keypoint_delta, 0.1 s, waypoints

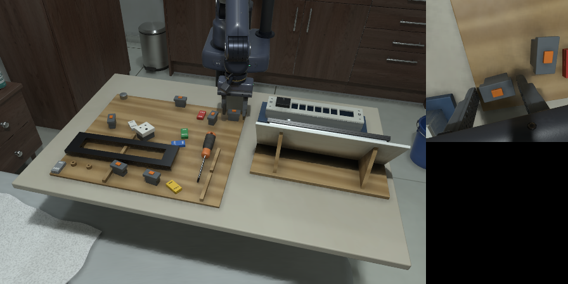R 75 671 959, 0 100 0, -99 0 14, 56. Base. Camera 715, 0 64 76, 100 0 0

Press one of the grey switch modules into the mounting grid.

R500500500459499506541499494 B500500500
